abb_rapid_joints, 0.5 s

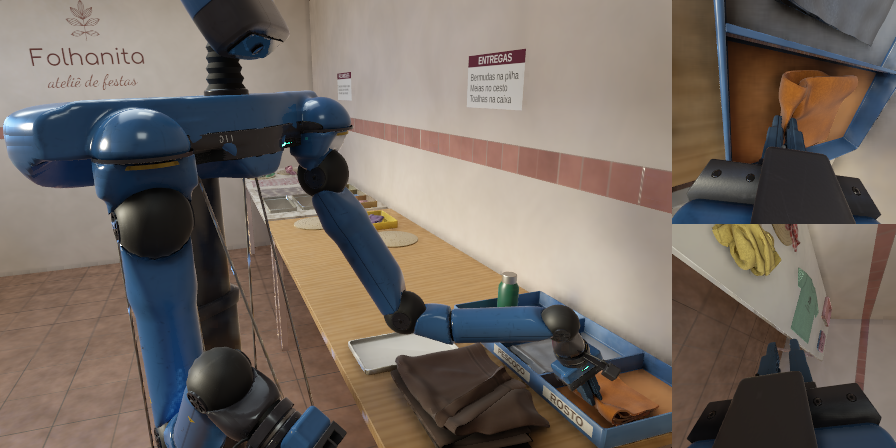R joints 22 -4 145 25 -87 -109, 491 -280 277, 84 12 -53, 53 8 85, 18. L joints 16 24 75 -16 -76 124, 631 436 42, 30 36 -88, 57 67 47, 8. Torso joints 675. Base. Camera 702 -623 720, -55 79 -28, 82 57 -4
T_ROB_R: MoveAbsJ [22.1,-4.0,144.5,25.3,-86.8,-108.9], vmax, fine, tool0;
T_ROB_R: g_MoveTo 18.1;
T_ROB_L: MoveAbsJ [16.1,24.3,75.1,-15.8,-75.9,124.3], vmax, fine, tool0;
T_ROB_L: g_MoveTo 8.4;
Set_torso [674.8];
Set_base [0.0,0.0,0.0];

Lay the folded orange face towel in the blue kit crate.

T_ROB_L: MoveAbsJ [16.3,24.5,75.2,-15.5,-76.1,124.2], vmax, fine, tool0;
T_ROB_L: g_MoveTo 19.6;
